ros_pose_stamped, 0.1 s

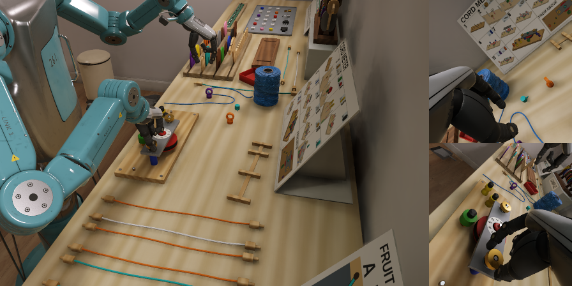R 344 -125 87, 0 0 -100, 58 82 0, 5, tips -1 32 125, 31 60 125, 6 44 69. L 536 180 175, 0 0 -100, -95 30 0, 17, tips 15 -25 124, 15 -69 126, 7 -44 74. Base. Camera 376 -909 643, 14 79 -59, 98 -18 -1
right_pose: {position: {x: 0.3439, y: -0.1253, z: 0.0872}, orientation: {x: 0.304, y: 0.953, z: -0.001, w: 0.000}}
right_gripper: {position: 0.0051}
right_thumb: {thumb_x: -0.0014, thumb_y: 0.0320, thumb_z: 0.1245}
right_index: {index_x: 0.0311, index_y: 0.0597, index_z: 0.1251}
right_middle: {middle_x: 0.0063, middle_y: 0.0445, middle_z: 0.0688}
left_pose: {position: {x: 0.5363, y: 0.1803, z: 0.1746}, orientation: {x: 0.592, y: -0.806, z: 0.002, w: 0.001}}
left_gripper: {position: 0.0168}
left_thumb: {thumb_x: 0.0152, thumb_y: -0.0245, thumb_z: 0.1243}
left_index: {index_x: 0.0152, index_y: -0.0689, index_z: 0.1258}
left_middle: {middle_x: 0.0065, middle_y: -0.0438, middle_z: 0.0739}
base: {forward: 0.0000, left: 0.0000, turn_left: 0.000}

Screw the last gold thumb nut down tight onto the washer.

right_gripper: {position: 0.0000}
right_thumb: {thumb_x: 0.0086, thumb_y: 0.0417, thumb_z: 0.1236}
right_index: {index_x: 0.0245, index_y: 0.0489, index_z: 0.1222}
right_middle: {middle_x: 0.0063, middle_y: 0.0445, middle_z: 0.0680}
left_gripper: {position: 0.0164}
left_thumb: {thumb_x: 0.0155, thumb_y: -0.0251, thumb_z: 0.1243}
left_index: {index_x: 0.0151, index_y: -0.0687, index_z: 0.1257}
left_middle: {middle_x: 0.0065, middle_y: -0.0439, middle_z: 0.0741}
